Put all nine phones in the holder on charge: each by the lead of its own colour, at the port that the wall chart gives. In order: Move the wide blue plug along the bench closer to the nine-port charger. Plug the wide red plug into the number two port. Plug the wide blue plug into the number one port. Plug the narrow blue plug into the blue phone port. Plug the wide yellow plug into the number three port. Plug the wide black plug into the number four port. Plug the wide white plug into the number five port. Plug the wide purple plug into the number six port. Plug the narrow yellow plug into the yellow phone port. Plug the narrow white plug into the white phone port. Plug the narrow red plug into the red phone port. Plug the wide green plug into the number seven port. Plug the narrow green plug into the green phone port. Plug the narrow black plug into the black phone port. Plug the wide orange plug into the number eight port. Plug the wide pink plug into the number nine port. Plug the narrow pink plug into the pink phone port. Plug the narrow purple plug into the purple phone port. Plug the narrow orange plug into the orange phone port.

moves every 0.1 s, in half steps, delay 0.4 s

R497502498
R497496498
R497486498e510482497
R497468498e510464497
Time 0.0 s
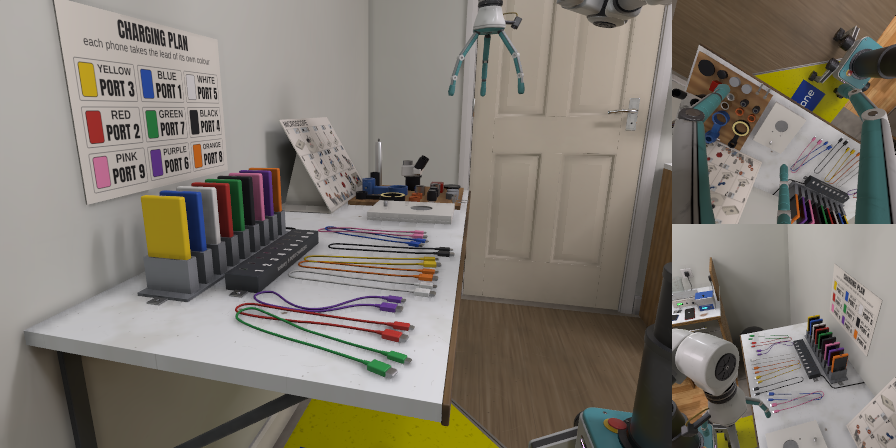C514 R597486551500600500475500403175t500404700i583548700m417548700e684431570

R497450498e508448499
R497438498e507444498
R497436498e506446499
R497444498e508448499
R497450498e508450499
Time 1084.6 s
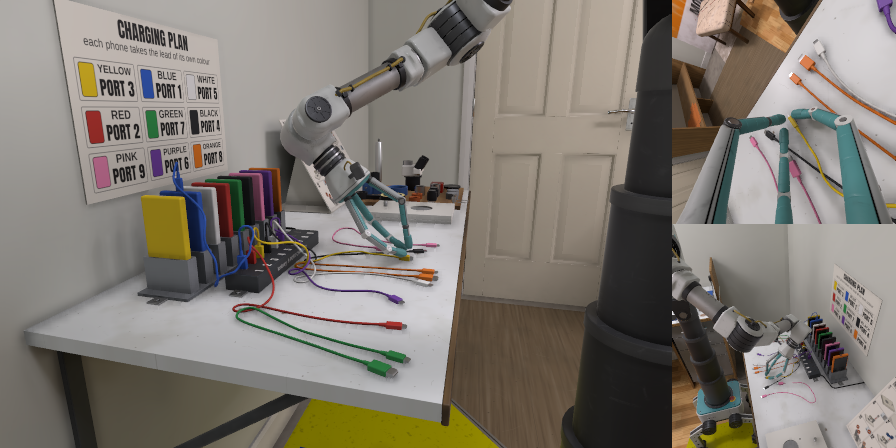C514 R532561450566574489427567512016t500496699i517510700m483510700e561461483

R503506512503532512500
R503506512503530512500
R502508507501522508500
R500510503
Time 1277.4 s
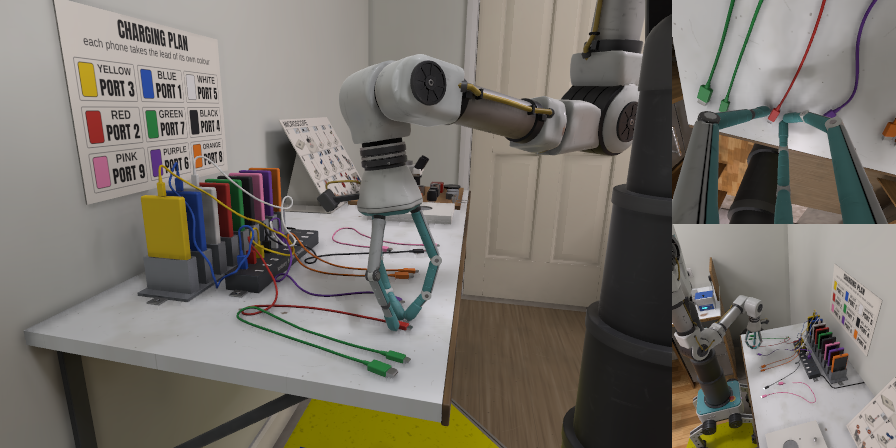C514 R523565387513599492553500585015t500469699i505502699m495502698e601503421

hold
R501502498
hold
R500502497
hold
R501502498
hold
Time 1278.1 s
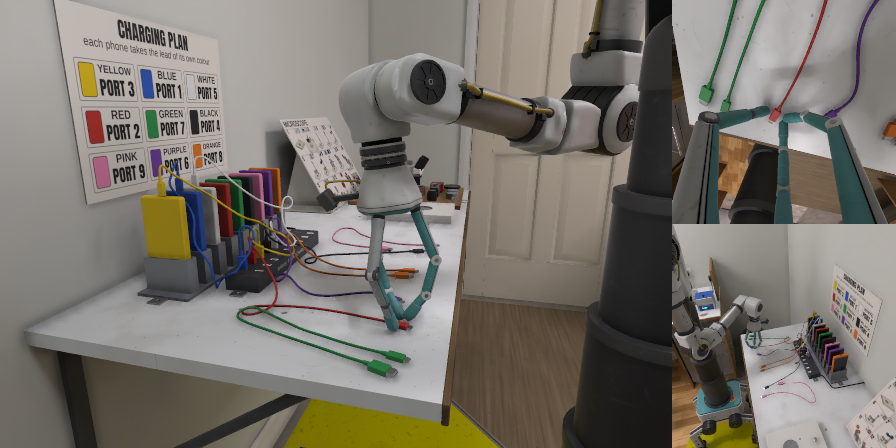C514 R522565386513599492553500585015t500469699i505502699m495502698e600503421

hold
R502502501
hold
hold
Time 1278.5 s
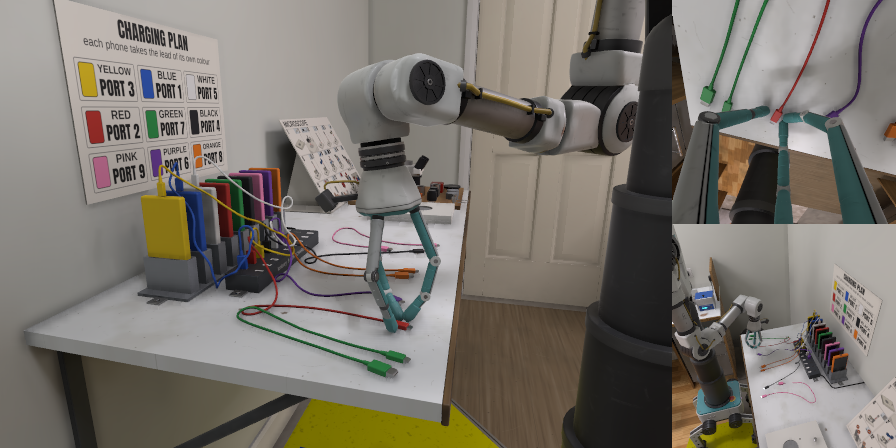C514 R522565386513599492553500585015t500469699i505502699m495502698e600503420

R500502500
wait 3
R503484502499498502500
R503468502499494502500e489500504
R502466501500482503500e484500515
R500478500500468503500
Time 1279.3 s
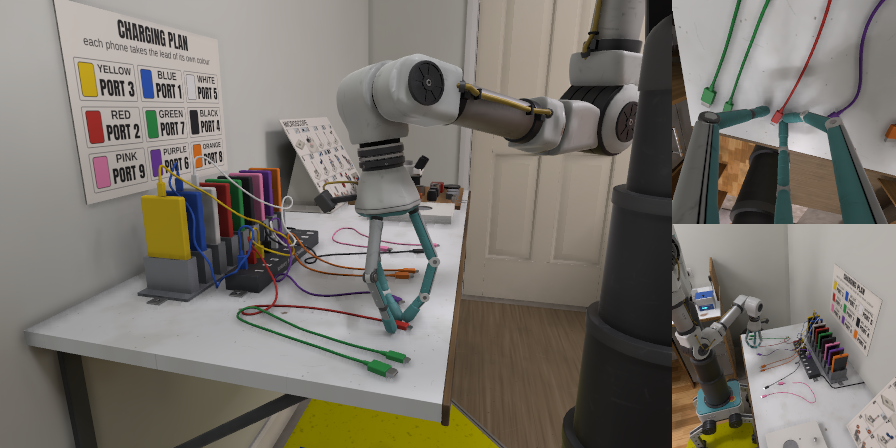C514 R522565386513599492553500585015t500469699i505502699m495502698e600503420

R498492499499458504500
R498498499499454504500
R498500499499452504500
R498500499499452504500
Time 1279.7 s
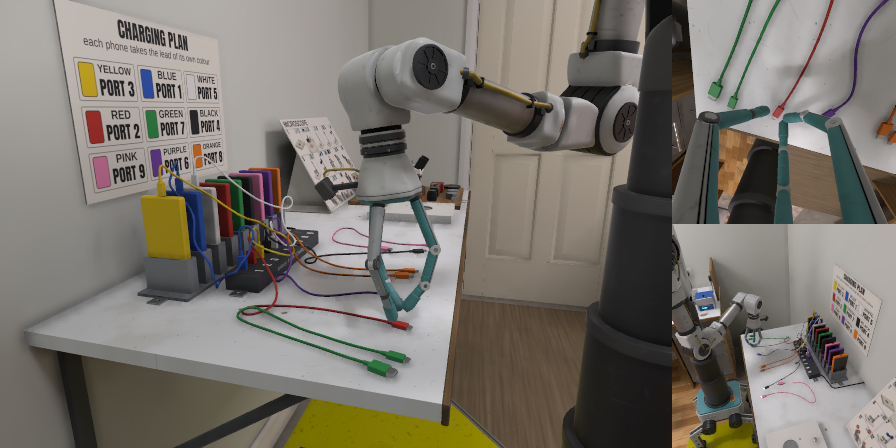C514 R522560385512599493545501589015t500469699i505502699m495502698e599503422

R499500502498454503500
R501502498498454503500e476492535
R498500499496454505500
R498502499498452506500
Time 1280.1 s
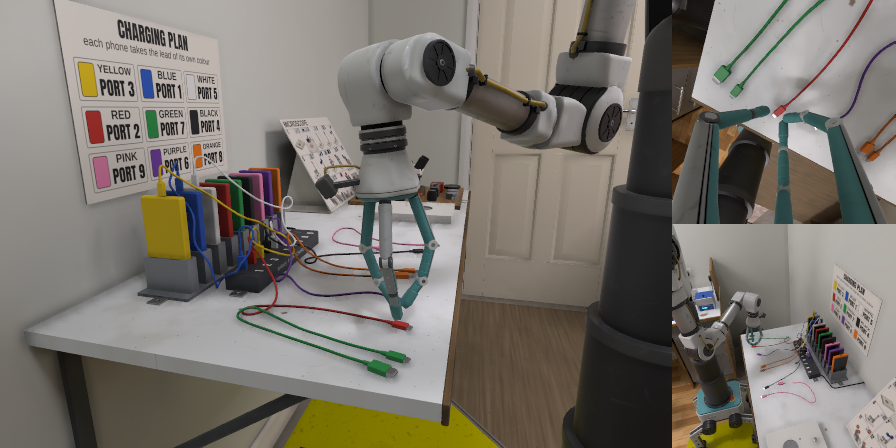C514 R521560385511599497518501598015t500469699i505502699m495502698e595502428

R498500499498452506500
R501502498499454504500
R501500498498454503500
R500502500498454503500
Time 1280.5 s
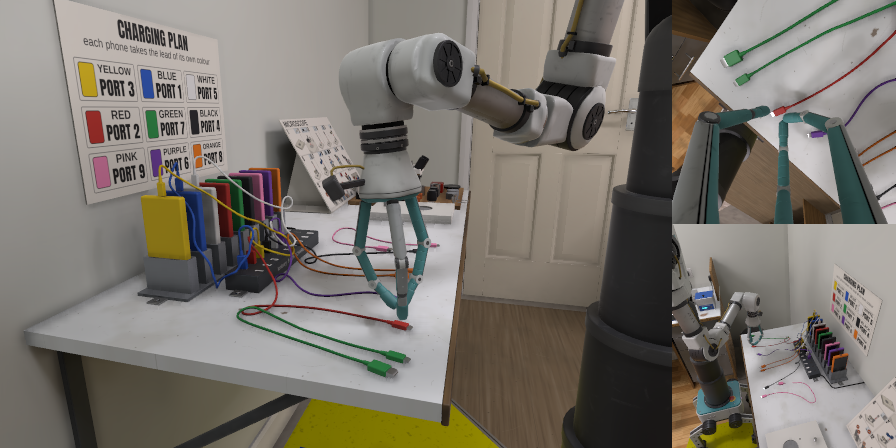C514 R520560385509600499487503599015t500469699i505502699m495502698e592501434

R500502500498452503500e473488532
R497502500498452506500
R500502500499454504500
R500500500499454504500
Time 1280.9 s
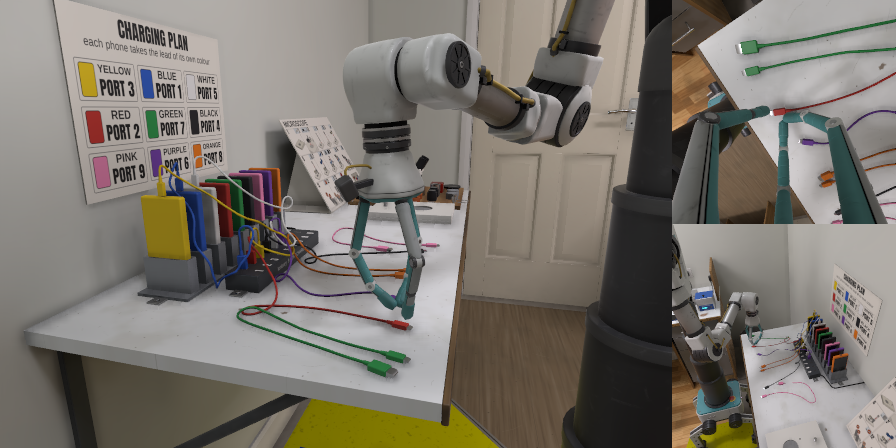C514 R520560385507600500463503593015t500469699i505502699m495502698e589499439

R501500498499454504500
R498502499496454505500
R500502500496452505500
R499502502498456503500
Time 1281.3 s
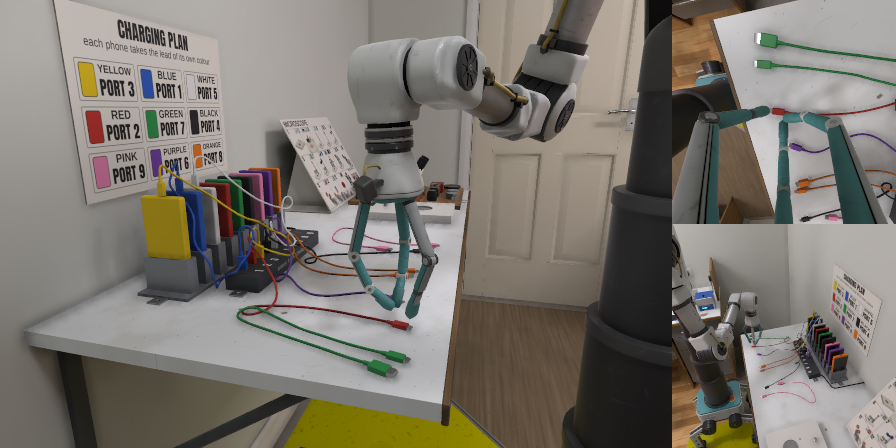C514 R519560385504600501436501577015t500469699i505502699m495502698e586497444

R500500503500468503500
hold
hold
hold
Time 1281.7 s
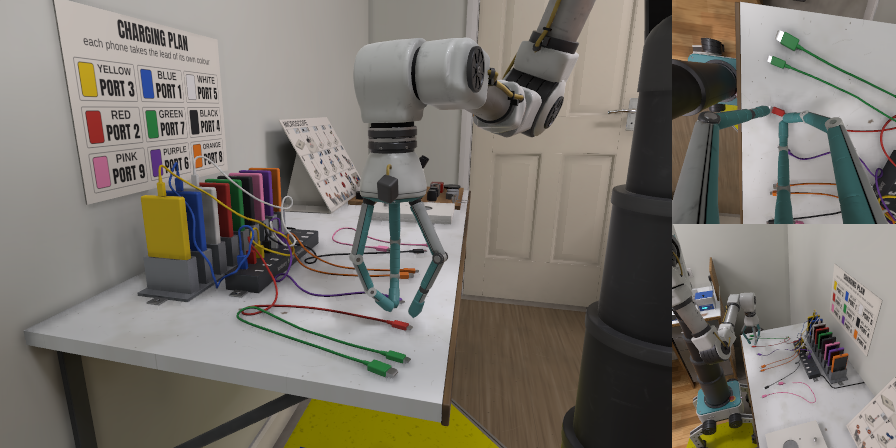C514 R518560385501600501417500556015t500469699i505502699m495502698e583495449

Rt500503500i506505501m494505501
R502502501
hold
hold
hold
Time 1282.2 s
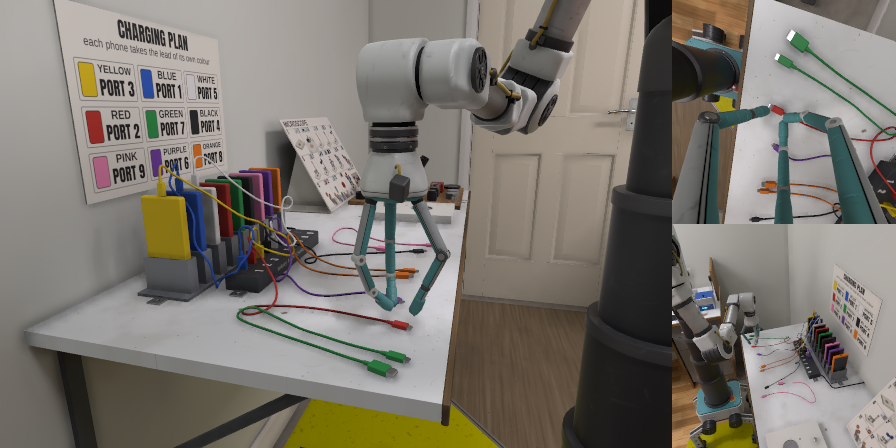C514 R518560385501600501415500553016t500469699i505502699m495502698e583494450

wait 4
R504514498e494498501
R504524498
R506530499
R504526501
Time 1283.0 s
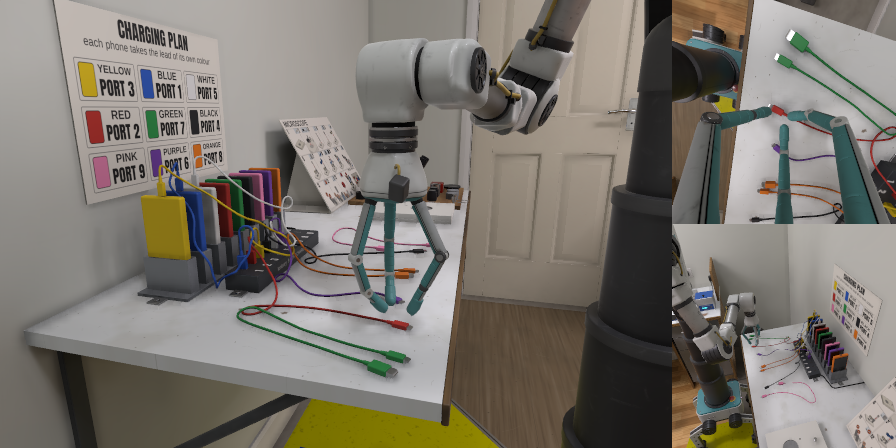C514 R518560385501600501415500553023t500472699i511507700m489507699e583494450

R503520500
R502514501
hold
Rt500499500
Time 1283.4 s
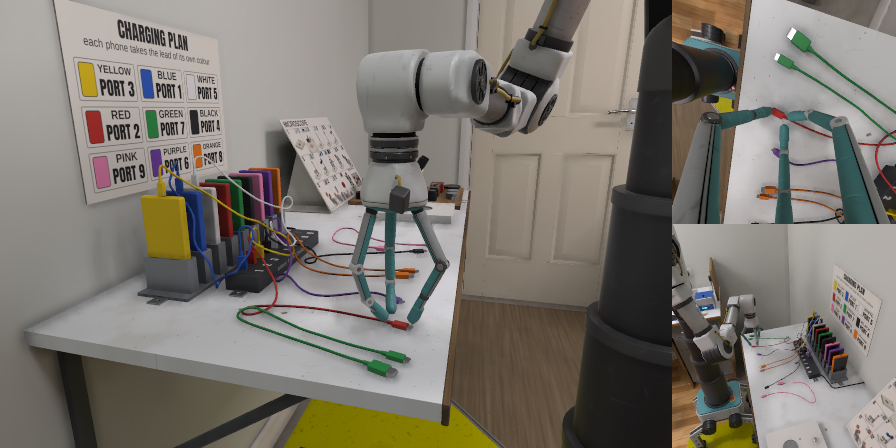C514 R519564384501600501415500553023t500472699i511507700m489507699e583494450

hold
hold
hold
Rt500501500
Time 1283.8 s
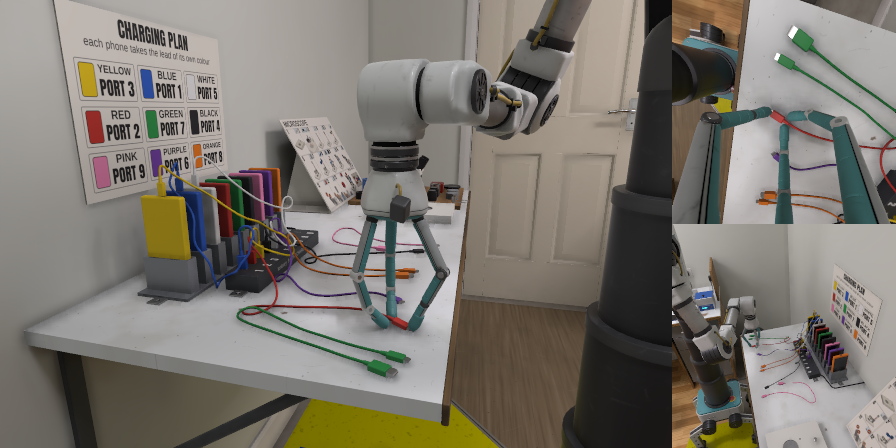C514 R519565384501600501415500553024t500471699i511507700m489507699e583494449

hold
Rt500502500
R502504501
hold
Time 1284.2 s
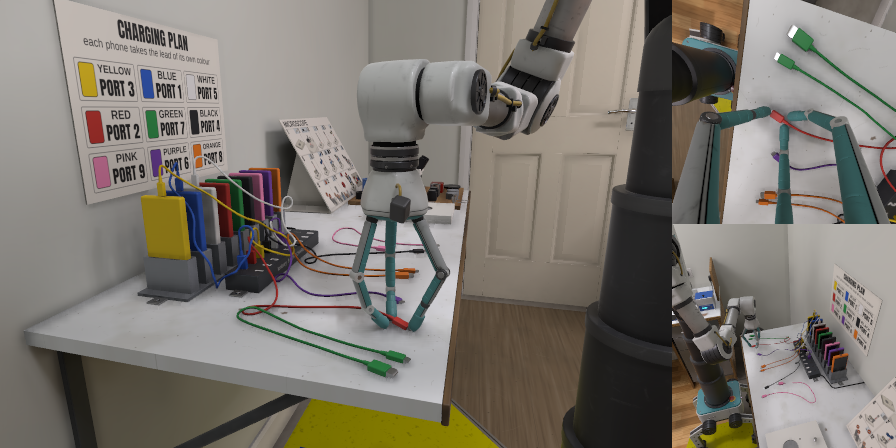C514 R519565384501600501415500553024t500471699i511507700m489507699e583494449

Rt500500501
Rt500499501
Rt500498500i501500500
Rt500497500
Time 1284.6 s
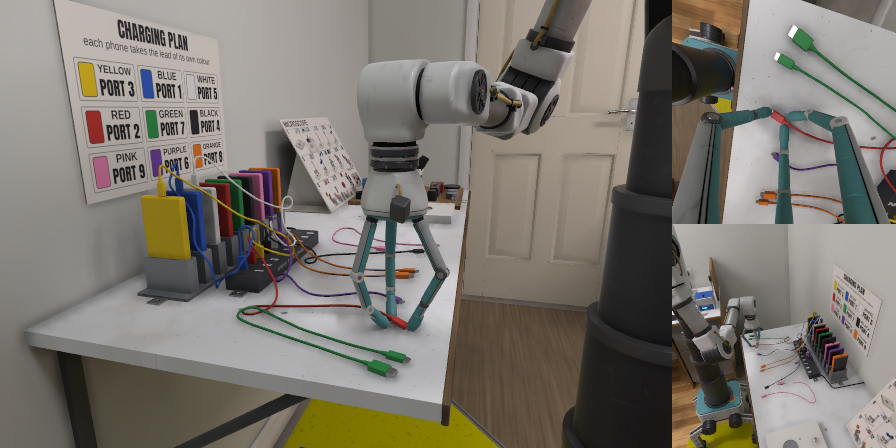C514 R519566384501600501415500553023t500472699i511507700m489507699e583494449

Rt500496499
hold
Rt500500499
Rt500502500i499499500m506496500
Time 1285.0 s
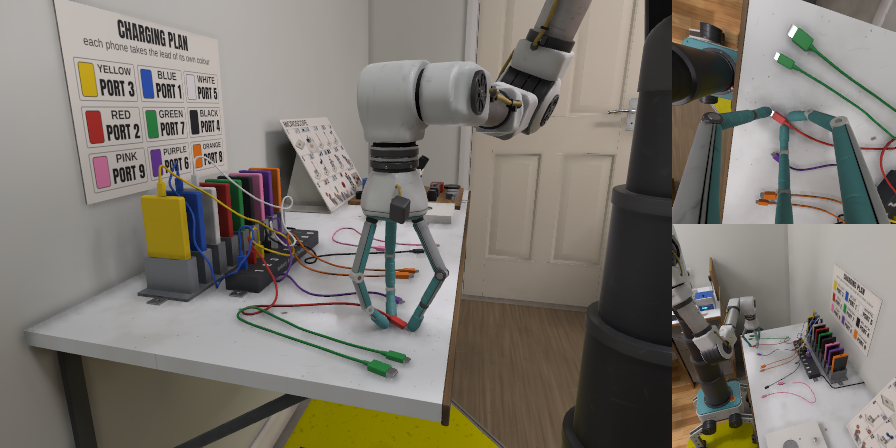C514 R519566384501600501415500553024t500470700i511506699m489507699e583494449

Rt500503501i491495501
Ri492496502m509494500
Rt500503501i492496502m510493499
Rt500504500i490494499m511493498
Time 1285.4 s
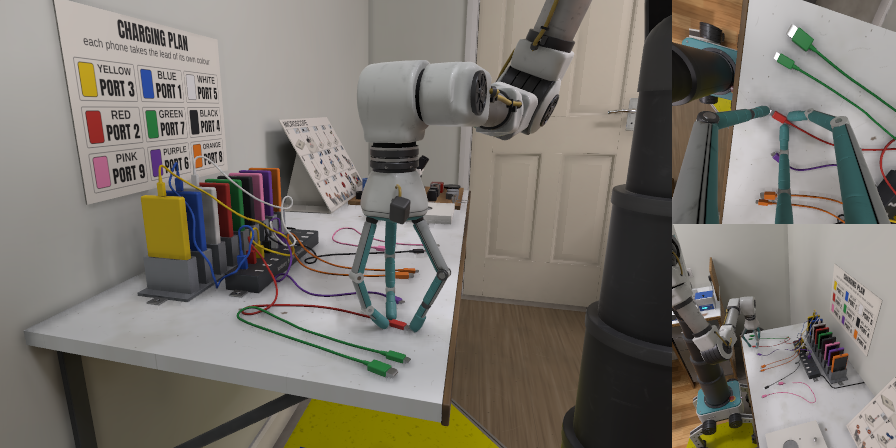C514 R519566384501600501415500553024t500469699i511506699m490506700e583494449

Rt500505499i489494495m511493495
Rt500504498i491497495m509495495
Ri495500496m505498496
R506506502500500500500
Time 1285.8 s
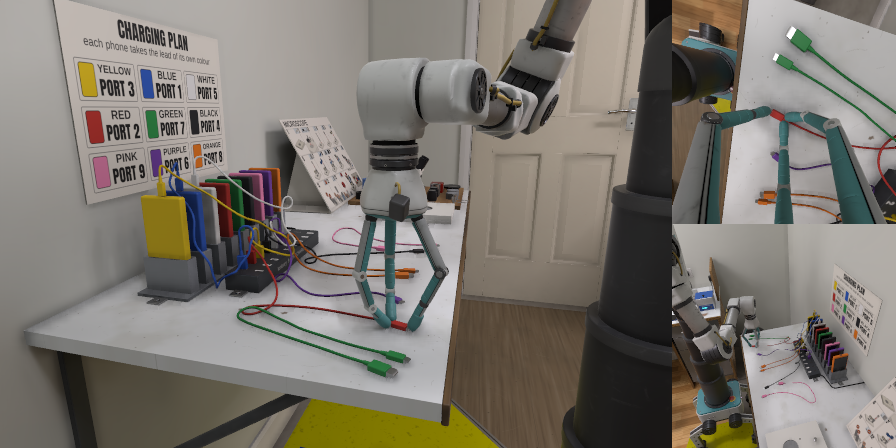C514 R518565384500600501415500553016t500471700i507503703m494503702e583494449

hold
hold
hold
Rt500497501i503502500m493504500
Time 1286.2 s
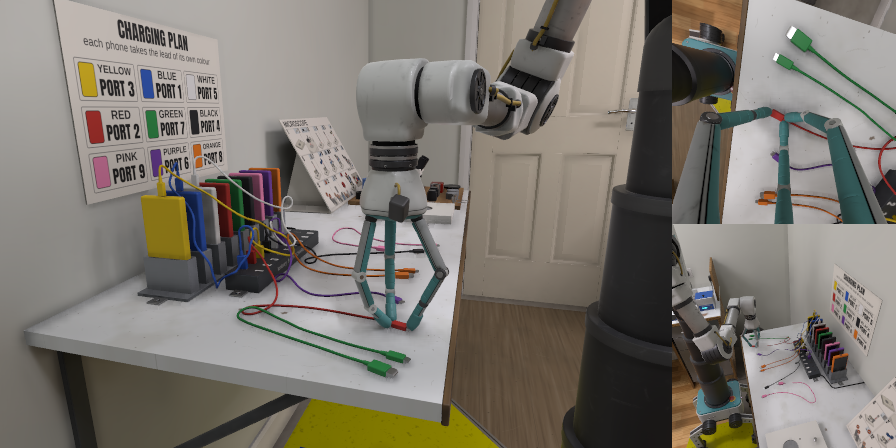C514 R519565384501600500415500553016t500472699i507505700m494504700e583494449

Rt500496502i505503500m490506500
Rt500495503i506504500m490506500
R502504501i503502500m498501500
R502504501t500500501i500500501m504498500
Rt500503499i497498500m505497500
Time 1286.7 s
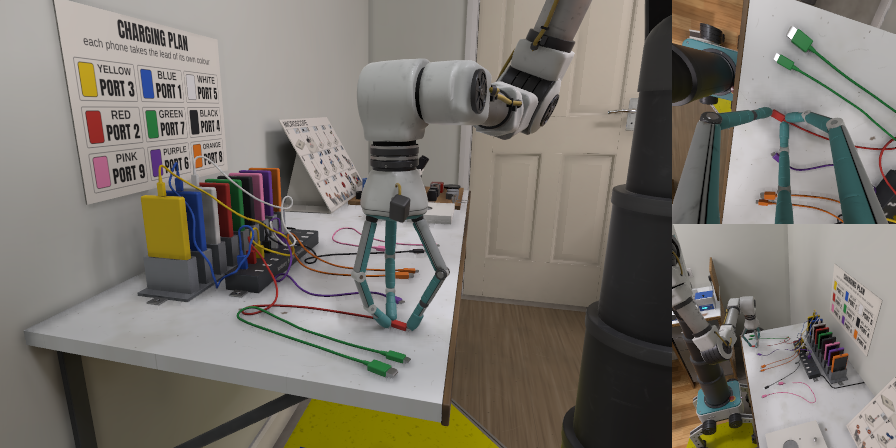C514 R519565384501600500415500553023t500470700i510506700m489507700e583494449

Rt500505497i497498500m504498500
Rt500505496i495497499
Rt500504496i494496500
Rt500500499i493496500
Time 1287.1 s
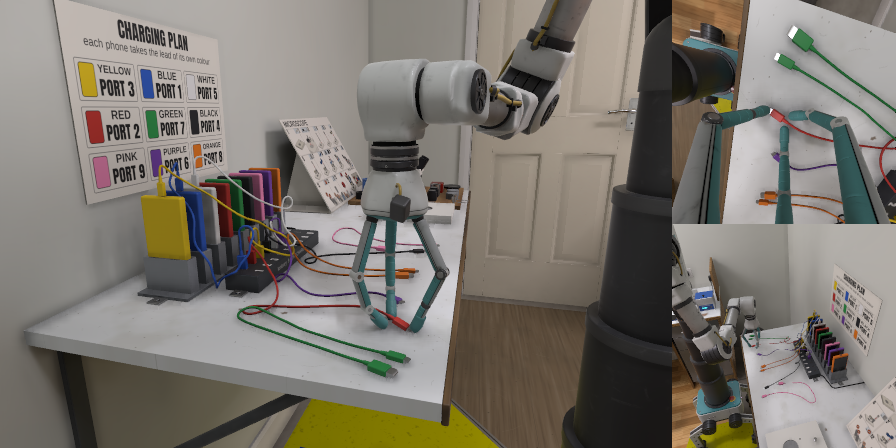C514 R519565384501600500415500553024t500470701i511507700m489507700e583494449

Rt500497502m501499500
Ri497498500m502499500
Rt500497504i501500500m503499500
R503502502i503501499
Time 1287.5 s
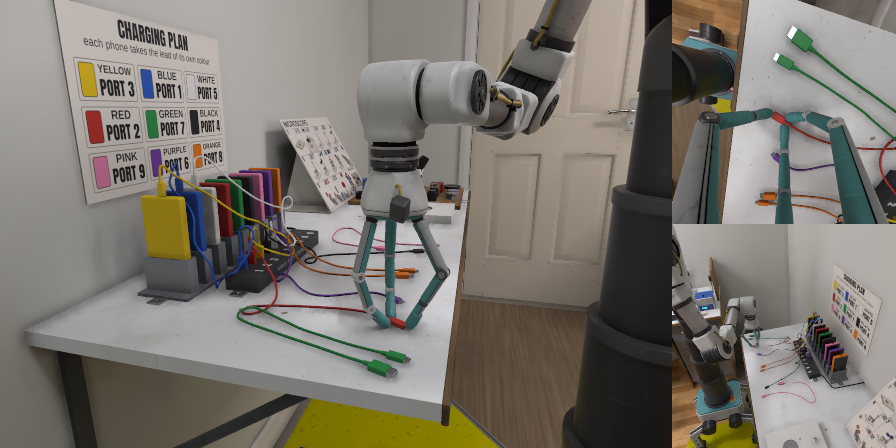C514 R519565384500600500415500553018t500475696i507505701m489507700e583494449

R499492504496500495500t500497503i506503498
R495480506494500491500t500499501i506504499m502500499
R495478506t500502498i502502500m501500499
Ri499500501m498501500
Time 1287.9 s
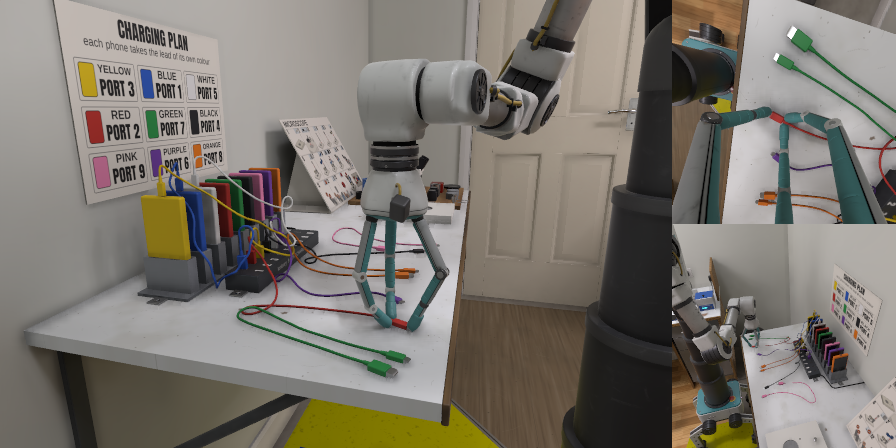C514 R519565384501600500415500553021t500469701i508505700m491506700e583494449

R503496502498500499500m497501500
Ri500499500m497500500
R502502501m498500500
Rt500498500
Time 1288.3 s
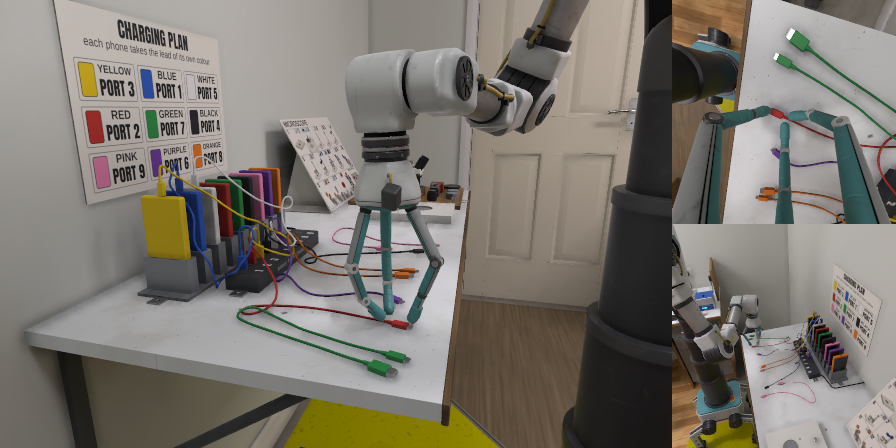C514 R518562385504600498415505553022t500471700i511507700m491506700e582494450

R503502500
hold
hold
hold
hold
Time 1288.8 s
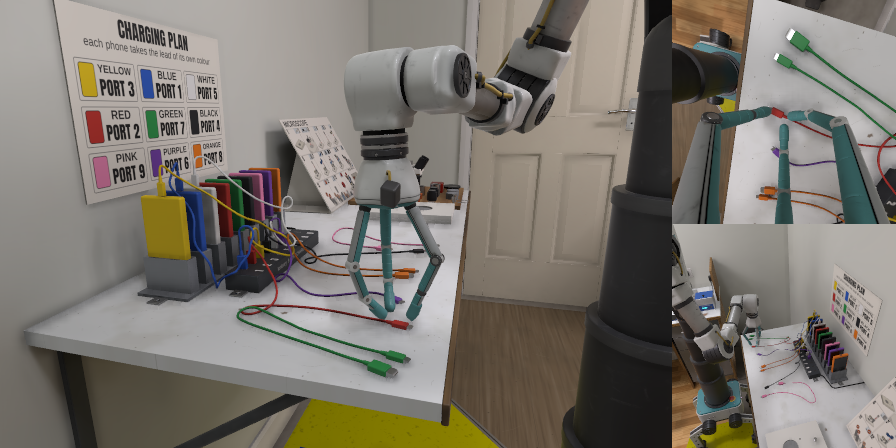C514 R518562385505600498415505553025t500469700i511506700m489506700e582494450

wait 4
R504510501502492504500
R506518499504486508500
R506522499504486508500
R503518500
R502512501
R502506501
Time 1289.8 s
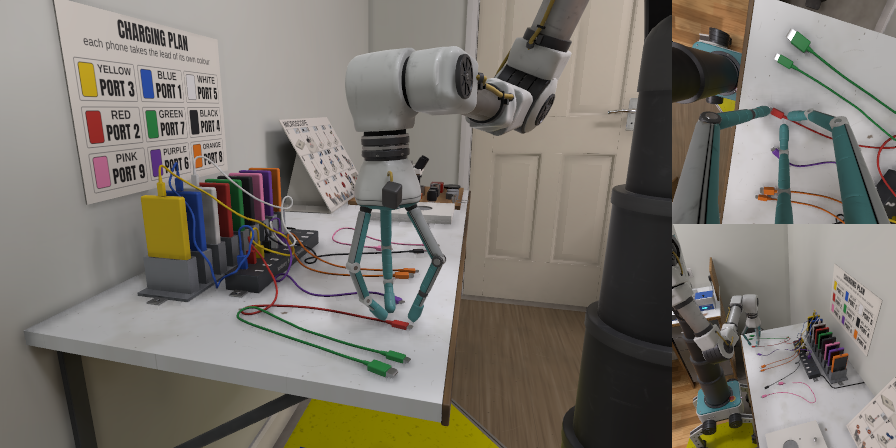C514 R518564384502600499413502548025t500469700i511506700m489507700e582494450

hold
Rt500500499
hold
hold
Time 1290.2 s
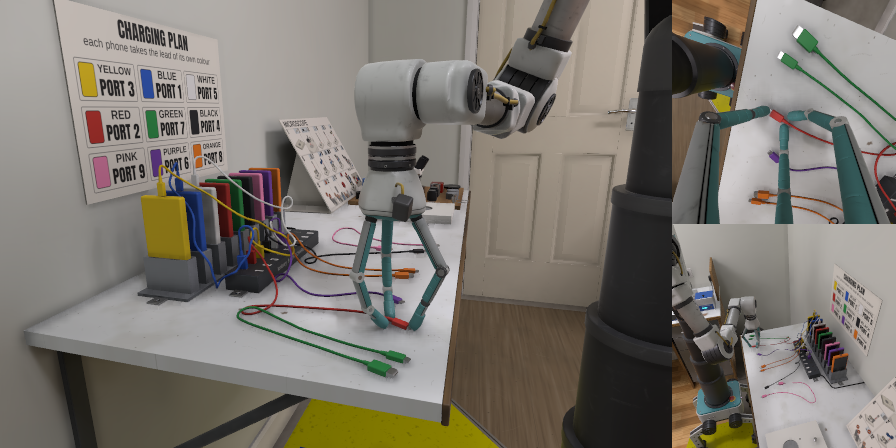C514 R518566384501600500412501547025t500469700i511506700m489506700e582494450

hold
hold
R502504501t500500501
hold
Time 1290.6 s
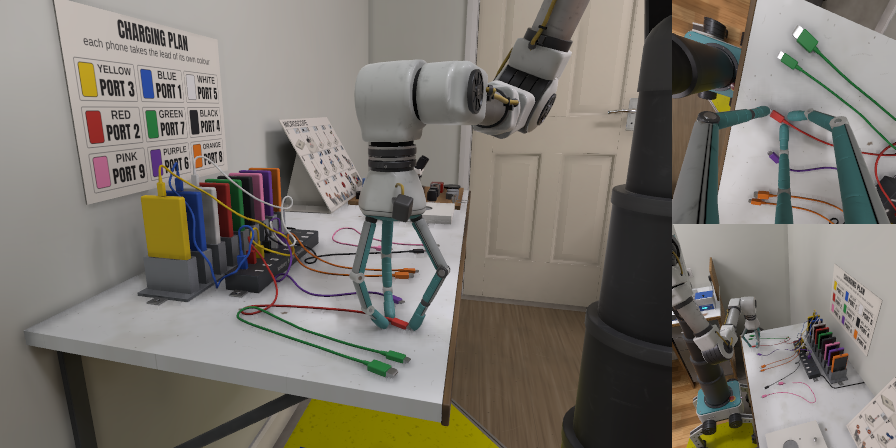C514 R518566384501600500412501547025t500469699i511506700m489507700e582494450

hold
Ri501501500
Rt500501500
Rm499500500
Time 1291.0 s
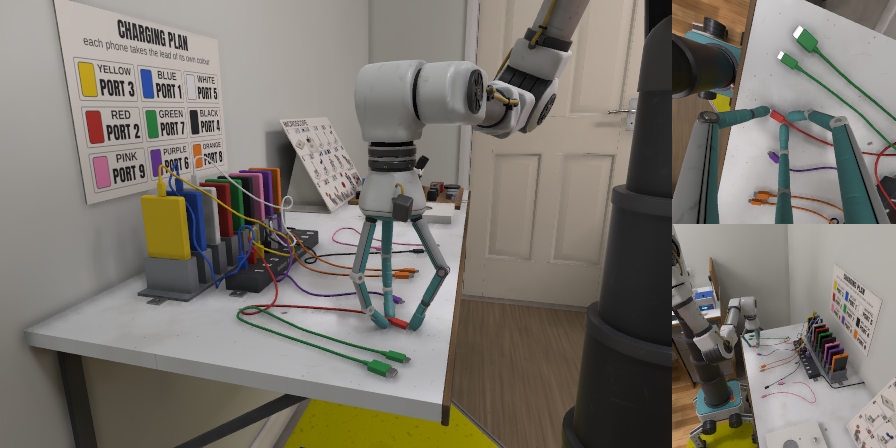C514 R518566384501600500412501547025t500468700i511506700m489506700e582494450

Ri501502500
Rt500500499m498501500
hold
Ri501501501m498501501
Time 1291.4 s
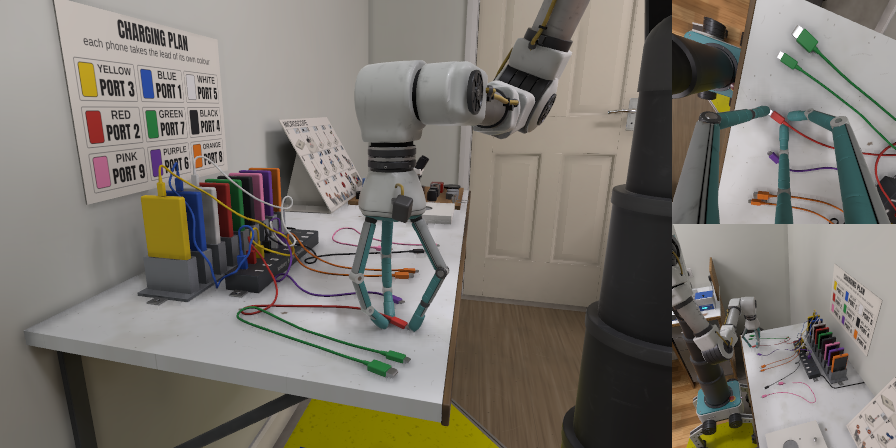C514 R518566384501600500412501547025t500469700i511506699m489506699e582494450

Ri501500501
hold
hold
hold
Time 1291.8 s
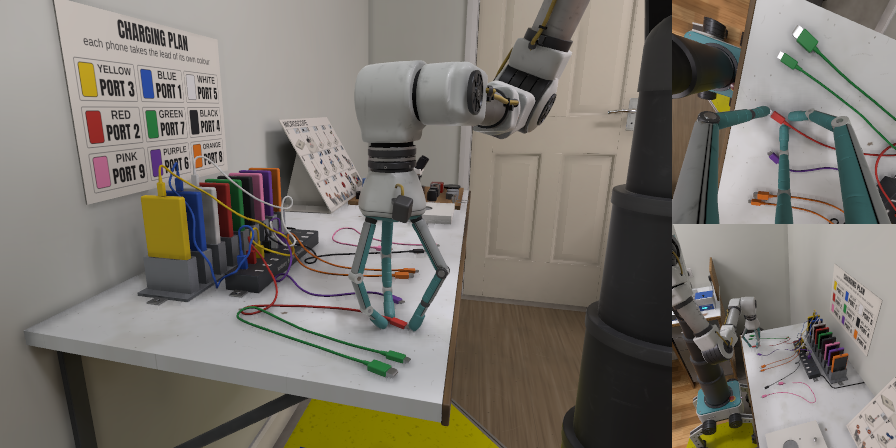C514 R518566384501600500412501547026t500469699i511507699m488507699e582494450

R503498502
R500492503
R498486503500498500500
R494486505498498499500t500500501i499499500m501499500
hold
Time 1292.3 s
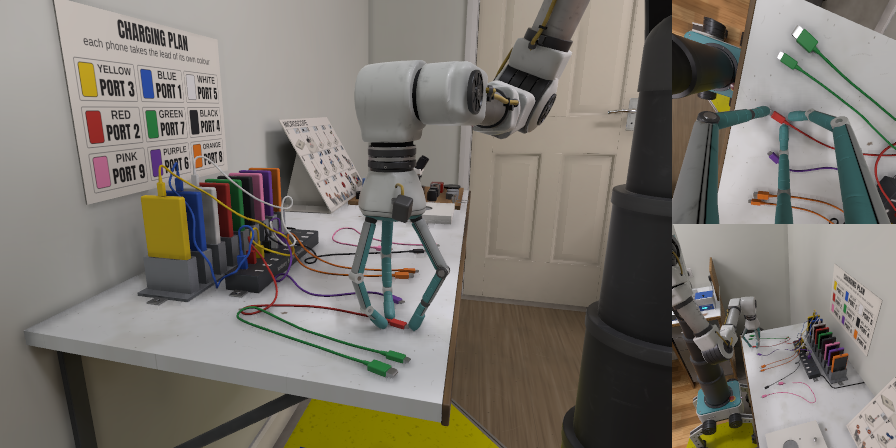C514 R518566384501600500412501547026t500469699i511507699m488507700e582494450

R498496503
hold
R502500501
hold
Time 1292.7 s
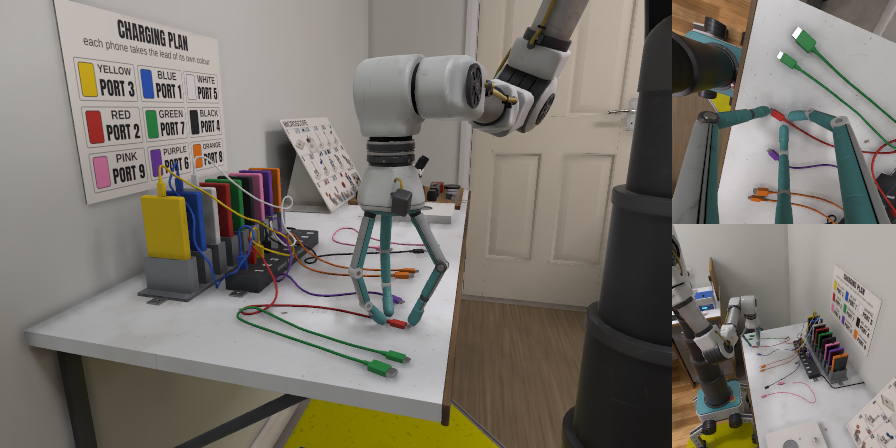C514 R518564385501600499411502546026t500469699i512507700m488507700e581493451

R503502502500502500500
R505506504500510500500
R506512505500518500500
R505514504500518500500
R503512502
